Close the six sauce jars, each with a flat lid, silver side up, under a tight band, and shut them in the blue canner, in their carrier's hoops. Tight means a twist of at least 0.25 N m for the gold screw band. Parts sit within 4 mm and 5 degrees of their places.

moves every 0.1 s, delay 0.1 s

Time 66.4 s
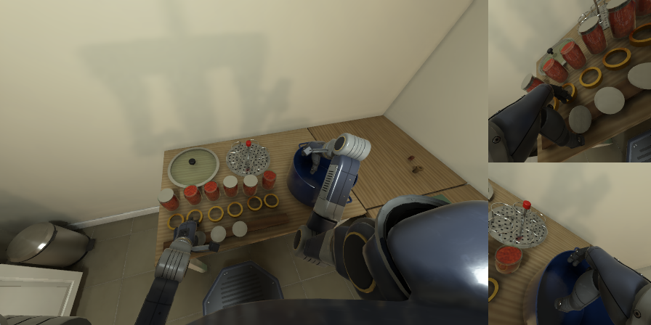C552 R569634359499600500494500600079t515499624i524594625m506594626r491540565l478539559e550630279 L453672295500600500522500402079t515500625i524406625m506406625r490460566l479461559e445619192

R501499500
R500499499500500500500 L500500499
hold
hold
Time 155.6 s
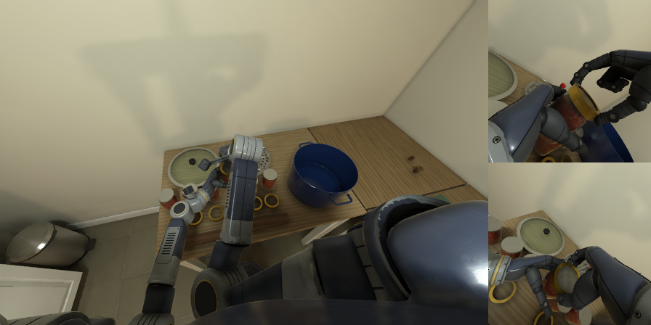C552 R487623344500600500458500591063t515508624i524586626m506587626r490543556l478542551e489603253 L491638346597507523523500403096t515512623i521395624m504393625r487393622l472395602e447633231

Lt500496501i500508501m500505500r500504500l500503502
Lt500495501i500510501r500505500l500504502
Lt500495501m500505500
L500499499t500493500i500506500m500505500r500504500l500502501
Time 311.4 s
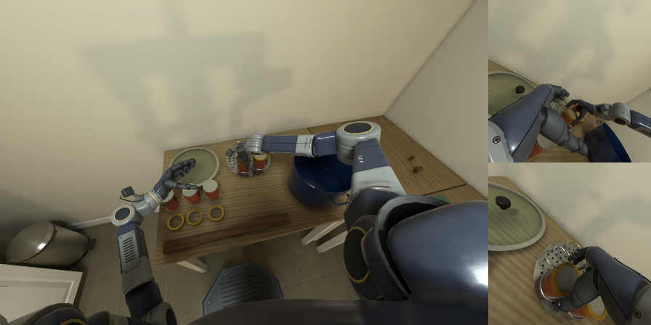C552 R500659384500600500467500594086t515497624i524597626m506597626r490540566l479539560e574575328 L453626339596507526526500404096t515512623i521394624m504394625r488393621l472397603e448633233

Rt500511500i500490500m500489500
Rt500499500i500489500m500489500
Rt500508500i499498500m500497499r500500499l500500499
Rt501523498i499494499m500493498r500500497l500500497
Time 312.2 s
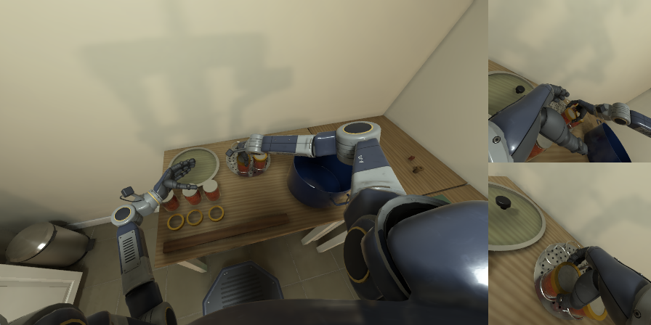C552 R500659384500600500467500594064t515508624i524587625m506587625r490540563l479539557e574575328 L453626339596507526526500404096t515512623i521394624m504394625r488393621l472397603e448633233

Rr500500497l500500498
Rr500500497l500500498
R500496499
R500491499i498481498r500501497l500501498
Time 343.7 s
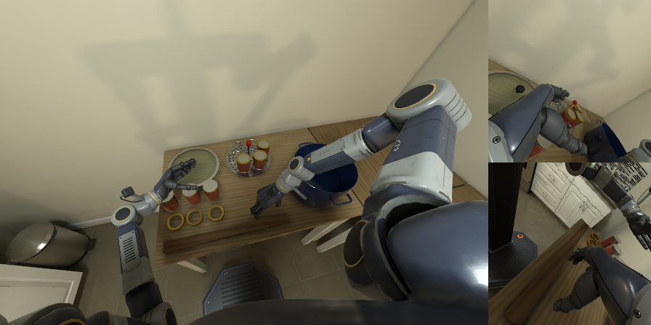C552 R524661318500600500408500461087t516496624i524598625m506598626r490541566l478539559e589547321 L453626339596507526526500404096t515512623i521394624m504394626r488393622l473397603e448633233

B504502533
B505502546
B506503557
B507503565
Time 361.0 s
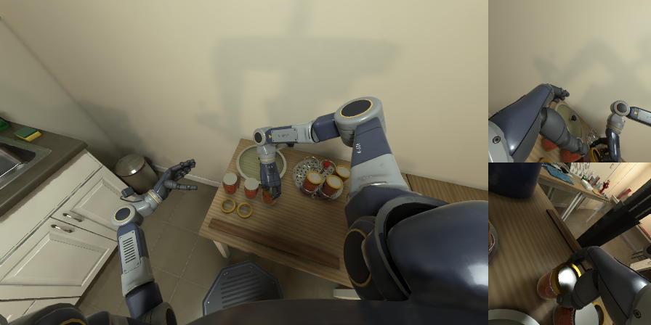C552 R531657341502600500521499402063t514508624i524585625m506586625r490543556l478542551e569561331 L453626339596507526526500404096t515512623i521394624m504394626r488393622l473397603e448633233

R500508499
R501507499499502500500
R501506499499505500500
R500505499499510500500
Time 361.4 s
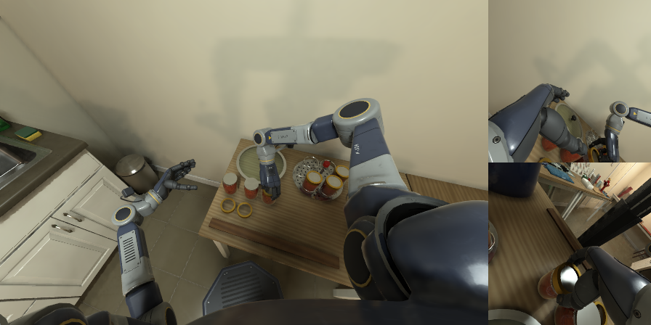C552 R531658342502600501520500402063t514507624i524585625m506586625r490543556l478542551e569562332 L453626339596507526526500404096t515512623i521394624m504394626r488393622l473397603e448633234

R500505499499516501500
R500505499499524501500t505537493i498482498
R501505499499532500500
R501505499499543500500
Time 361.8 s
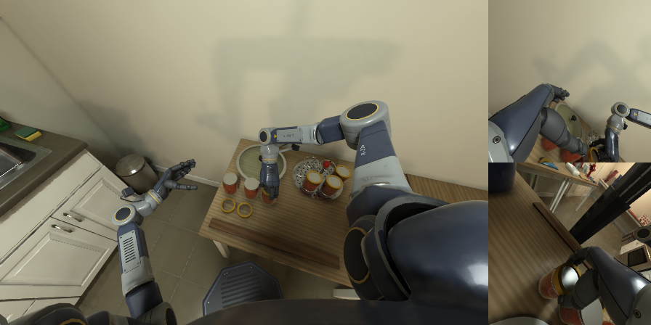C552 R531658342502600501497501400063t512507624i524584625m506586625r490543556l478542551e574563330 L453626339596507526526500404096t515512623i521394624m504394626r488393622l473397603e448633233

R501505499499552501500t507537493
R501505499499556501500
R501504498499557501500
R502505498499558501500t507537493
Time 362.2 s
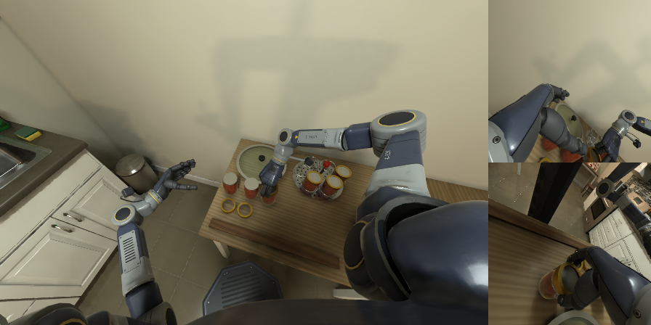C552 R530658342502600500431501428063t513507624i524584625m506586625r490543556l478542551e590563321 L453626339596507526526500404096t515512623i521394624m504394626r488393622l473397603e448633233

R501505498499557501500
R501504498499556501500
R501504498499553502500
R501504498500542502500
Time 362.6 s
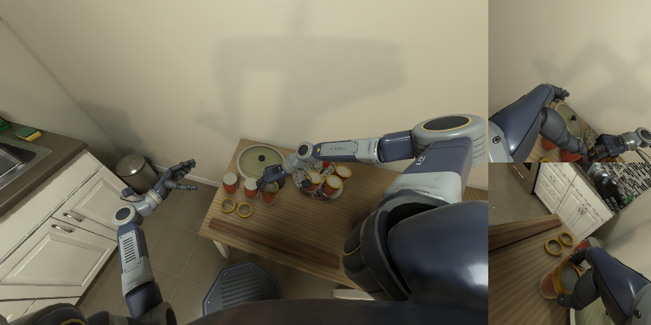C552 R530659342501600499400502505063t514507624i524584625m506586625r490543556l478542551e603556311 L453626339596507526526500404096t515512623i521394624m504394626r488393622l473397603e448633233

R500502499500530502500
R500501498500524501500
R500500498500523500500e484489512
R500500499500524500500e490496508
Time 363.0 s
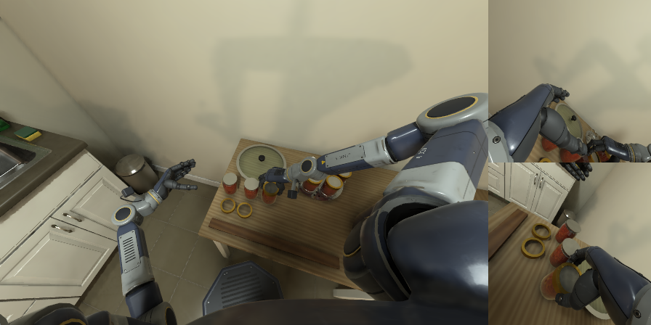C552 R530659341498600498418499557062t517507624i524584625m506586625r490543556l478542551e598547315 L453626339596507526526500404096t515512623i521394624m504394626r488393622l473397603e448633233

R499500500500534500500e496509505
R500500499500547500500e503531500
R501501498500554499500t501537493i498482498m500482497
R501501498499556499500
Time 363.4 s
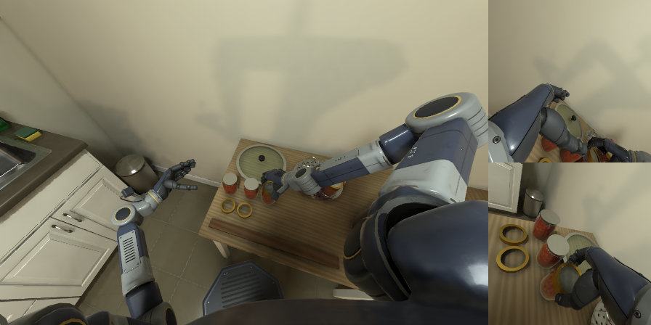C552 R530660342497600500454499589062t518507624i524584625m506586625r490543556l478542551e598553315 L453626339596507526526500404096t515512623i521394624m504394626r488393622l473397603e448633233

R501501498499556499500e480550511
R501501498500556499500e473550511
R501501499500557499500t500537493e469550508
R501502498500556500500e467543506
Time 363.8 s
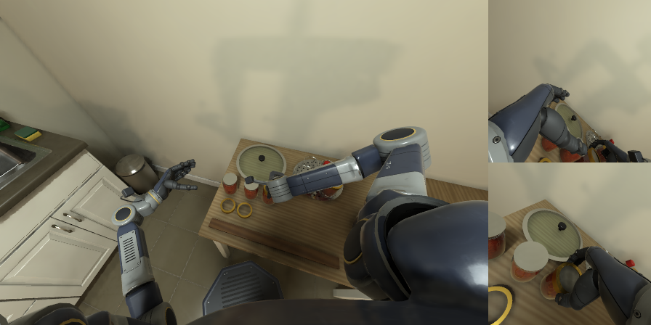C552 R530660342498600501536500593062t517508624i524584625m505586625r490543556l478542551e592574318 L453626339596507526526500404096t515512623i521394624m504394626r488393622l473397603e448633233

R500502498500552500500e469534504
R499501497499545500500
R499500498499529500500
R500498499
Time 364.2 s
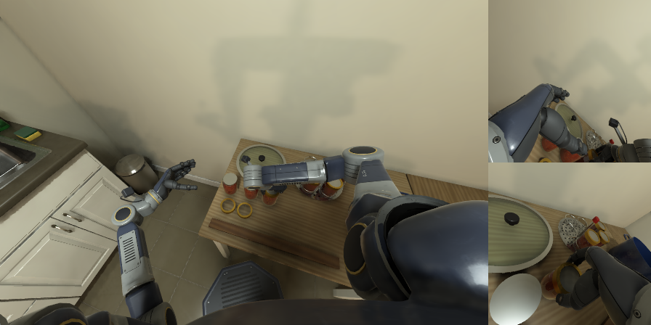C552 R531660341499600501591500541062t516508624i524584625m505586625r490543556l478542551e580589319 L453626339596507526526500404096t515512623i521394624m504394626r488393622l473397603e448633233

R500494500e499496503
R500490500
R499491500
R500494500
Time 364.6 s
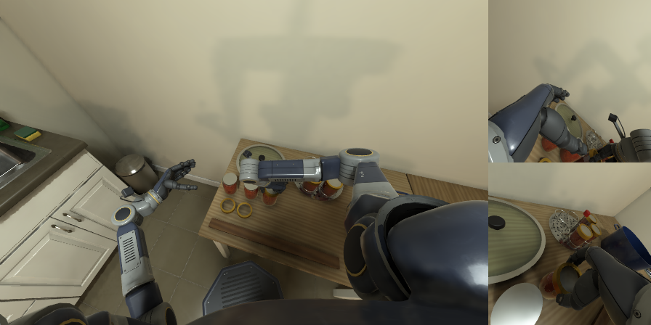C552 R531657341499600501595500532062t515508624i524584625m505586625r490543556l478542551e579590320 L453626339596507526526500404096t515512623i521394624m504394626r488393622l473397603e448633233

R500497500
Rt500537494m501481497
hold
hold
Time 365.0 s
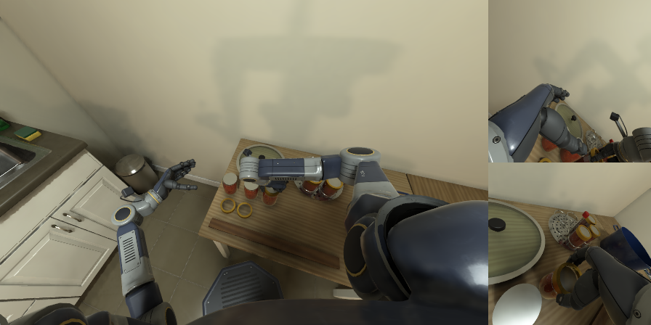C552 R531656341499600501595500532062t515507624i524584625m505586625r490543556l478542551e579589320 L453626339596507526526500404096t515512623i521394624m504394626r488393622l473397603e448633233

hold
hold
Rt503537493
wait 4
Rt504537493
hold
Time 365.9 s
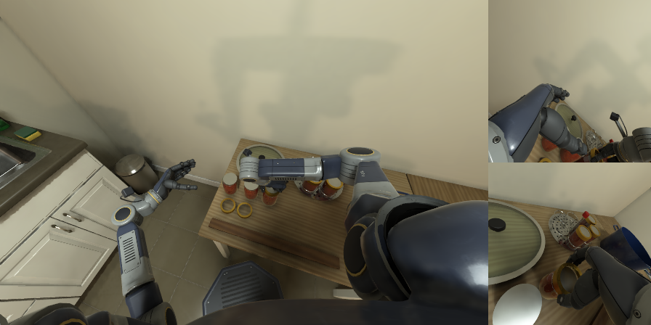C552 R531656342499600501595500532062t513507624i524584625m506586625r490543556l478542551e579589320 L453626339596507526526500404096t515512623i521394624m504394626r488393622l473397603e448633233

hold
hold
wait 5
Rt504537493i497482498
hold
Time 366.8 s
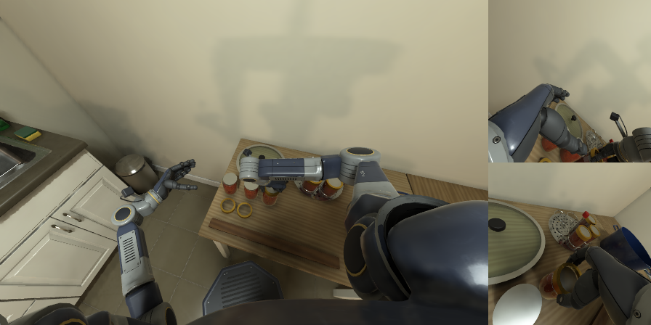C552 R531656342499600501595500532062t514507625i524584625m506586625r490543556l478542551e579589320 L453626339596507526526500404096t515512623i521394624m504394626r488393622l473397603e448633233

hold
hold
hold
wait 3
R500499499500495500500
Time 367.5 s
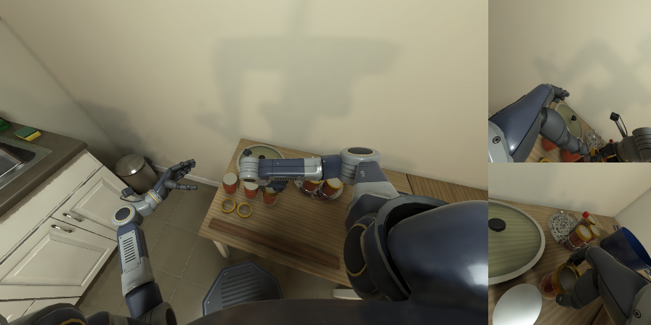C552 R531656342499600501595500532062t515507625i524584625m506586625r490543556l478542551e579589320 L453626339596507526526500404096t515512623i521394624m504394626r488393622l473397603e448633233

R500499498500488500500
R500499498500479500500e509485502
R500499499501470500500
R501498500501460500500e521471499
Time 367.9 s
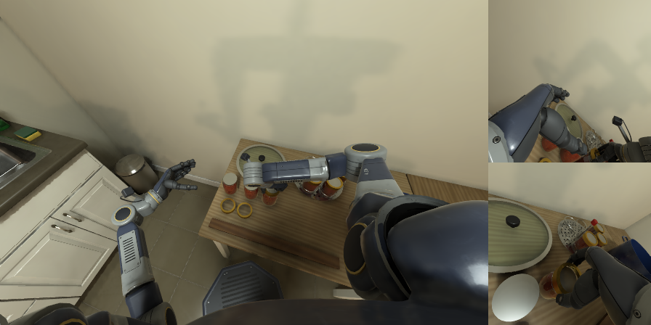C552 R531656341499600501584500554062t515507625i524584625m506586625r490543556l478542551e581586320 L453626339596507526526500404096t515512623i521394624m504394626r488393622l473397603e448633233

R501498500500453500500
R501498500500449500500e529456493
R500498500500447500500
R500498500500446500500
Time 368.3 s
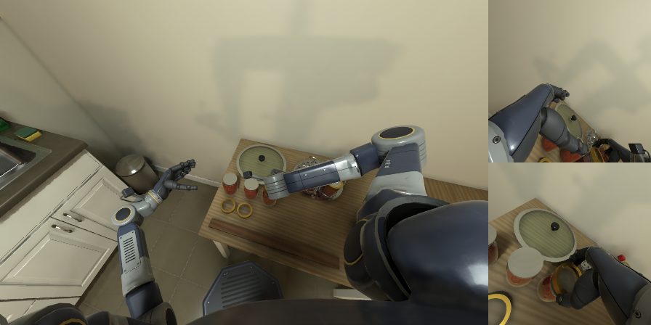C552 R531655342499600501526500596063t516507625i524584625m506586625r490543556l478542551e592571319 L453626339596507526526500404096t515512623i521394624m504394626r488393622l473397603e448633233

R500497499500446501500
R500497499500446501500
R501497499500446500500t501537493m501482496
R501497499500446500500
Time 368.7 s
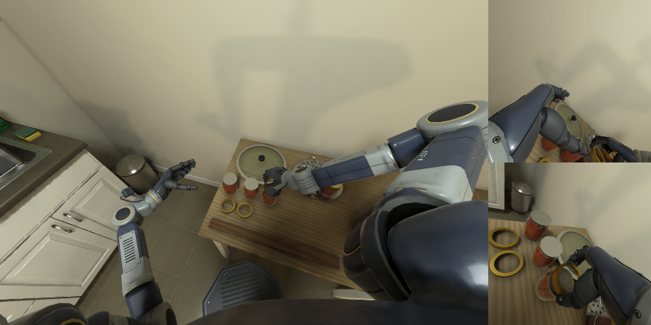C552 R531655342499600499447500585063t515507625i524584625m506586625r490543556l478542551e601552312 L453626339596507526526500404096t515512623i521394624m504394626r488393622l473397603e448633233

R500497500500446501500 L499500499
R500497501500446501500e488493509
R500496501500446501500e489505511
R500497500500446501500e493521511
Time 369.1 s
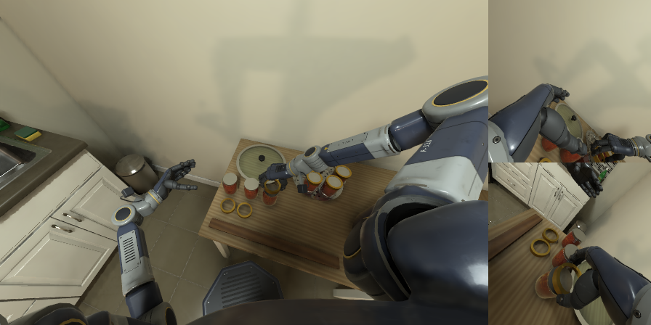C552 R531654342500600499402500517063t514507625i524584625m506586625r490543556l478542551e598542313 L453626339596507526526500404096t515512623i521394624m504394626r488393622l473397603e448633233

R499498500500446500500e493533512
R500498500500446500500e487535515
R500498501500446500500
R499498501500447500500
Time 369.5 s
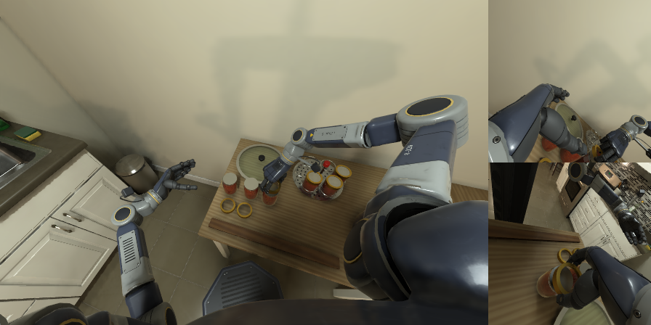C552 R532653341500600499421499439063t514507625i524584625m506586625r490543556l478542551e594553318 L453626339596507526526500404096t515512623i521394624m504394626r488393622l473397603e448633233

R497498500500449500500
R496498500500454500500
R497497500501460500500
R498498499501467500500e481507508
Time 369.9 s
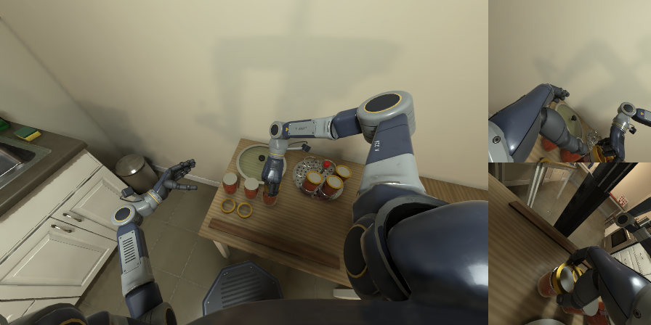C552 R532652342500600500483500401063t514507625i524584625m506586625r490543556l478542551e579556327 L453626339596507526526500404096t515512623i521394624m504394626r488393622l473397603e448633233

R499498499500474500500
R500499499500483500500
R500499500500490500500
R500500499500495500500
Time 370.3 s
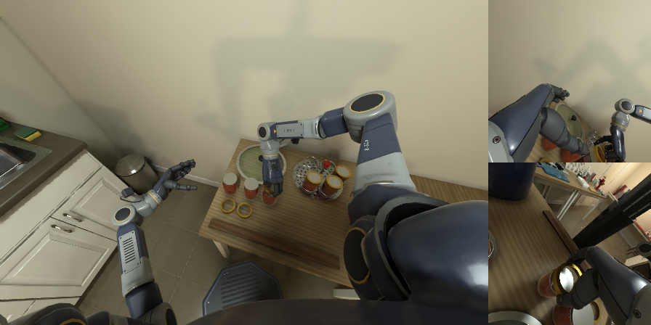C552 R532652342499600500518500402063t514507625i524584625m506586625r490543556l478542551e572557330 L453626339596507526526500404096t515512623i521394624m504394626r488393622l473397603e448633233

R500500499500498499500
hold
R500499499500500500500
hold
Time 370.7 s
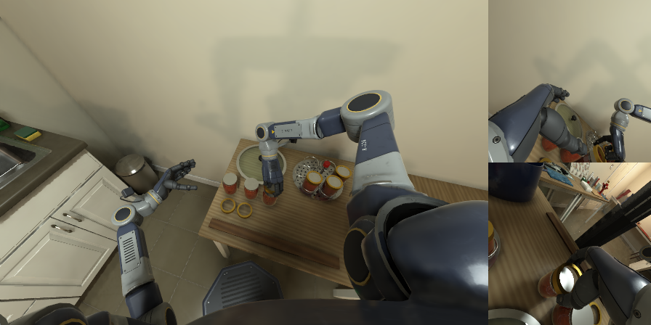C552 R532652342500600500521500402063t514507625i524584625m506586625r490543556l478542551e571557330 L453626339596507526526500404096t515512623i521394624m504394626r488393622l473397603e448633233

hold
hold
hold
Rt503537493m500482496
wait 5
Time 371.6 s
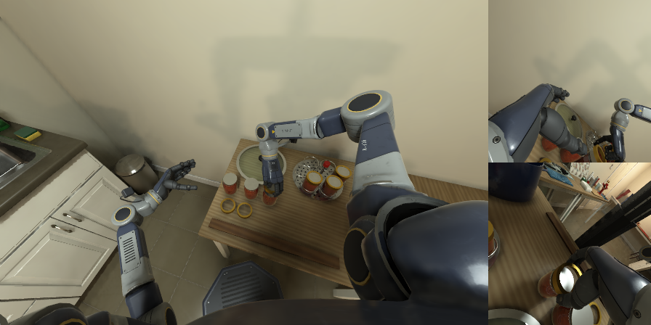C552 R532652342500600500521500402062t515507625i524584625m506586625r490543556l478542551e571557330 L453626339596507526526500404096t515512623i521394624m504394626r488393622l473397603e448633233

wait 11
R500500498
R500504497
R500508496499500499500
R500511496498500499500
R500513498498500499500
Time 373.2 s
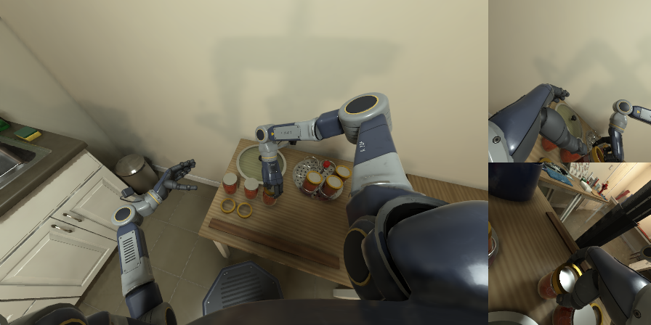C552 R532655341501600498521498402062t515507625i524584625m506586625r490543556l478542551e570558331 L453626339596507526526500404096t515512623i521394624m504394626r488393622l473397603e448633233

R500512499
R500509499
R500506498
R500503498
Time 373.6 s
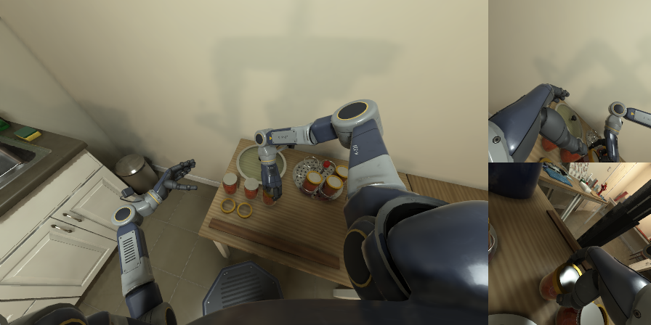C552 R532660340502600497521496402062t515507625i524584625m506586625r490543556l478542551e568563331 L453626339596507526526500404096t515512623i521394624m504394626r488393622l473397603e448633233

R500502499500502500500
R500502499500505500500
R500502499501510501500
R500502498501516501500
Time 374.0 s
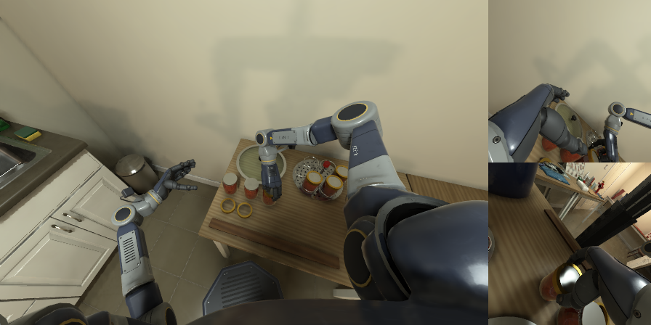C552 R532660341502600496516496401062t515507625i524584625m506586625r490543556l478542551e569564331 L453626339596507526526500404096t515512623i521394624m504394626r488393622l473397603e448633233

R500502498501524500500
R500501497501532500500
R499501497501543500500
R499502497501553500500
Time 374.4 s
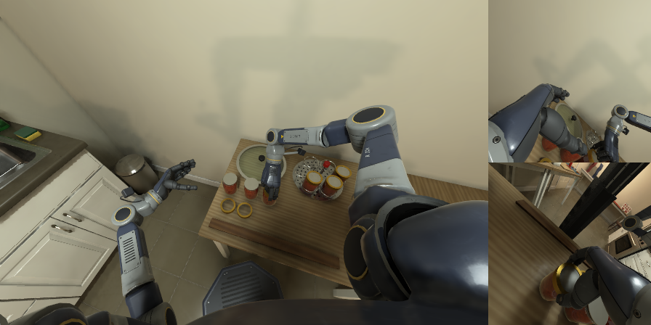C552 R532660340500600496475496403062t515507625i524584625m506586625r490543556l478542551e577564328 L453626339596507526526500404096t515512623i521394624m504394626r488393622l473397603e448633233

R499502497501557501500
R498501498501557501500
R498501499500557500500
R497501499500557500500
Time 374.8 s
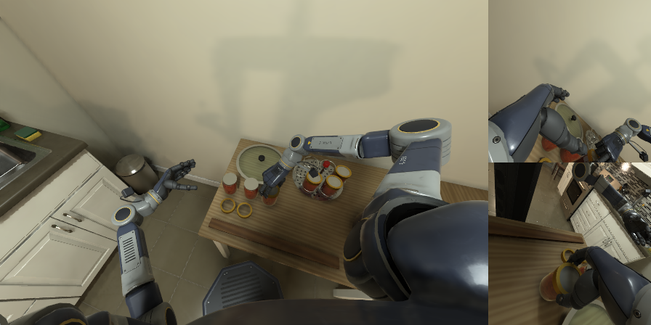C552 R531660340497600498411496454062t515507625i524584625m506586625r490543556l478542551e596564317 L453626339596507526526500403096t515512623i521394624m504394626r488393622l473397603e448633233

R497500499501556500500
R497500499501553500500
R498500499500545500500
R498500500500536500500
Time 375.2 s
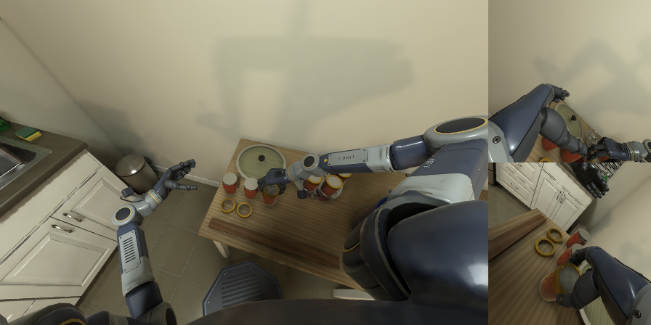C552 R530660340496600500405496533062t515507625i524584625m506586625r490543556l478542551e605556308 L453626339596507526526500404096t515512623i521394624m504394626r488393622l473397603e447633233

R498500500501531500500
R498500500501532500500e484494515
R499500501500542500500e484507515
R500500500499551499500
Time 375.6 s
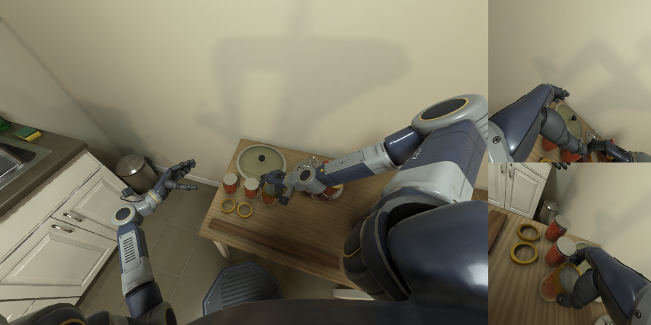C552 R529660340496600502435495576062t515507625i524584625m506586625r490543556l478542551e600550313 L453626339596507526526500404096t515512623i521394624m504394626r488393622l473397603e448633233

R500500500500555499500
R499500500500556499500t501537493i498482498e478543516
R500500500499556499500e474545514
R500501501499556499500e472549509
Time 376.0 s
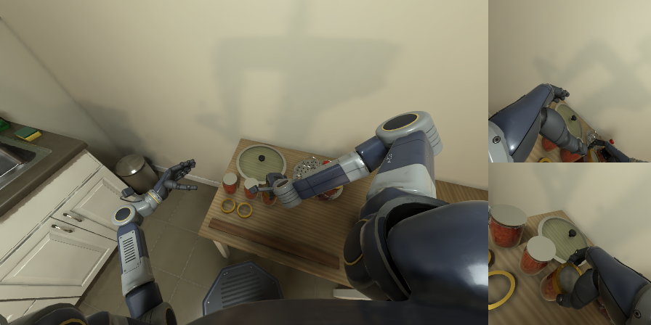C552 R530660341499600504512496599062t514507625i524584625m506586625r490543556l478542551e592563320 L453626339596507526526500404096t515512623i521394624m504394626r488393622l473397603e448633233

R500501501500556500500e471547505
R501501500500555500500
R501501500499550500500e476535498
R501500499499541500500
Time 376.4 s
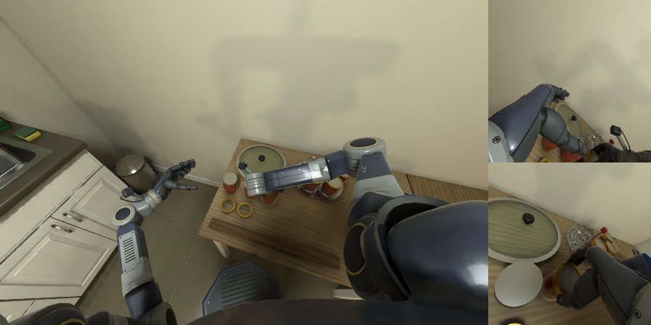C552 R530660341502600503582496558062t514507625i524584625m506586625r490543556l478542551e581583322 L453626339596507526526500404096t515512623i521394624m504394626r488393622l473397603e448633233

R500499499500523500500
R500497499
R500492500
R499488500
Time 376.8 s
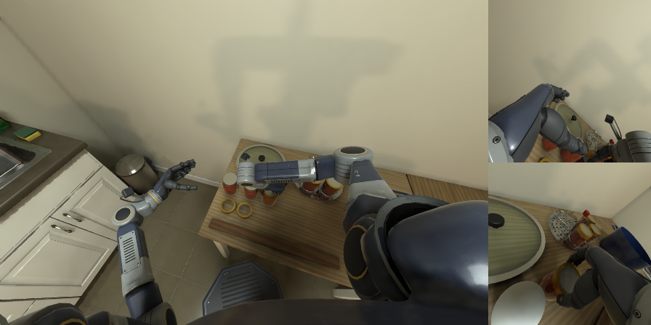C552 R531660341503600502595496532062t514507625i524584625m506586625r490543556l478542551e576590321 L453626339596507526526500404096t515512623i521394624m504394626r488393622l473397603e448633233

R499490500
R500494500
R500496500500501500500
R500496499
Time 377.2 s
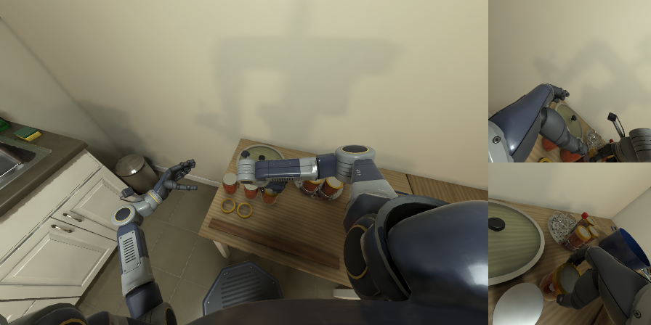C552 R530657341503600502595497532062t514507625i524584625m506586625r490543556l478542551e576589321 L453626339596507526526500404096t515512623i521394624m504394626r488393622l473397603e448633233

Rt503537493
hold
hold
hold
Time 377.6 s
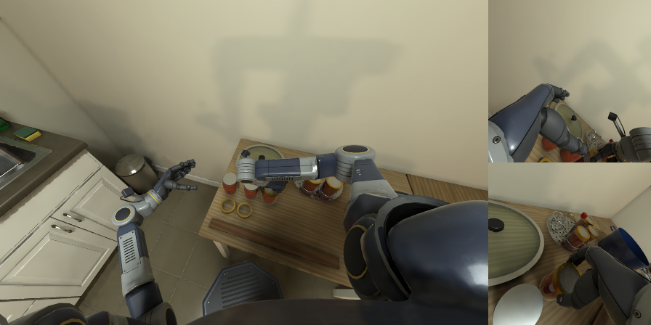C552 R530656341503600502595497531062t514507625i524584625m506586625r490543556l478542551e576589321 L453626339596507526526500404096t515512623i521394624m504394626r488393622l473397603e448633233

hold
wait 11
Rt504537493
hold
hold
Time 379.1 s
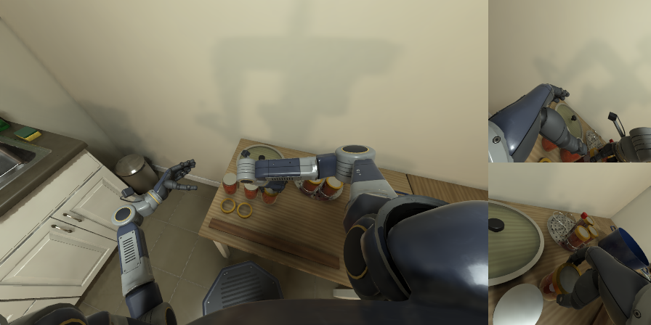C552 R530656341503600502595497531062t515507625i524584625m506586625r490543556l478542551e576589321 L453626339596507526526500404096t515512623i521394624m504394626r488393622l473397603e448633233

hold
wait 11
Rt501537493
hold
R500498499500493500500
